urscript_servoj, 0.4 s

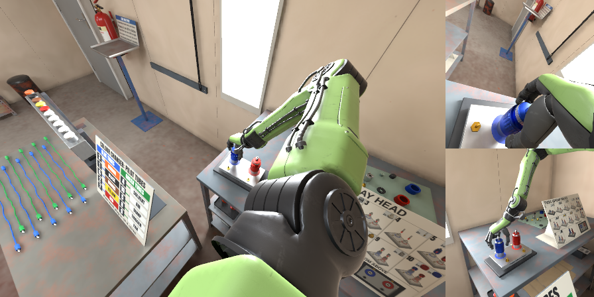R joints -57 96 102 -26 115, 368 -507 939, -1 0 -100, 92 -39 -1, 57, tips 15 10 124, 24 83 126, 6 82 125, -10 40 66. Torso joints 837. Base. Head -52 50. Camera 97 -61 1588, 40 -51 -77, -79 -61 0
servoj([-0.9995, 1.6789, 1.7765, -0.4485, 2.0117])
rq_move(102)
set_thumb([0.015, 0.010, 0.124])
set_index([0.024, 0.083, 0.126])
set_middle([0.006, 0.082, 0.125])
set_ring([-0.010, 0.040, 0.066])
set_torso([0.837])
set_base([0.000, 0.000, 0.0000])
set_head([-0.9089, 0.8729])

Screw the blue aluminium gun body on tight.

servoj([-0.9471, 1.6127, 1.6919, -0.2142, 1.7315])
rq_move(103)
set_ring([-0.010, 0.041, 0.065])
set_torso([0.836])
set_base([0.000, 0.000, 0.0003])
